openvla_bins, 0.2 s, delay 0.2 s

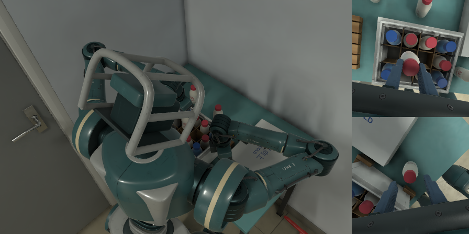R 182 158 1095, 18 63 76, 9 76 -65, 52. L 40 -20 1197, 28 48 83, 64 55 -54, 29. Base. Camera 1883, -9 -64 -76

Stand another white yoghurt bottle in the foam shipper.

129 138 140 128 128 128 102 130 139 143 128 128 128 0 128 128 128
